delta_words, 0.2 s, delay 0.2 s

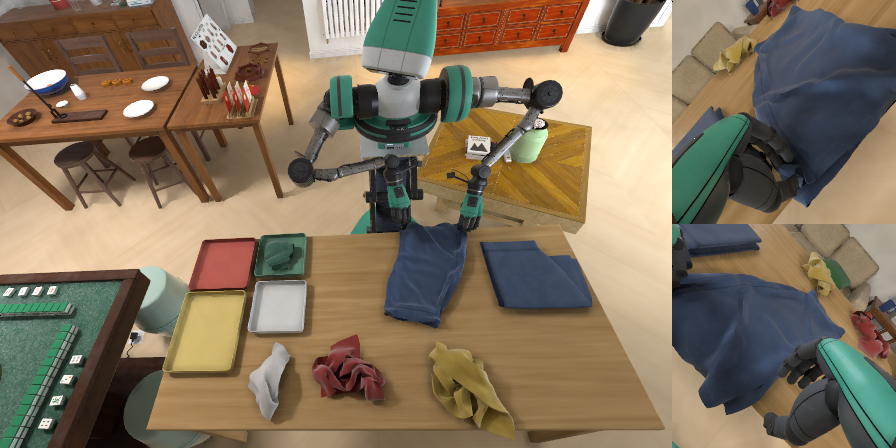R 165 1010 813, -1 100 0, 25 0 -97, 44, tips 15 17 124, 21 76 125, 4 76 126, -12 77 121, -28 79 109. L 407 1078 799, -2 100 -6, 35 6 94, 18, tips 15 -32 124, 21 -63 125, 4 -66 125, -12 -64 121, -28 -66 109. Base. Camera 1108, -7 79 61, 100 9 0

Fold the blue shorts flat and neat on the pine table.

R right 0 open 1t500500500i500500500m500500500r500500500l500500500 L down 12 tipaway 0 open 5t500504501i500498501m500500500r500498500l500498500 B500500500
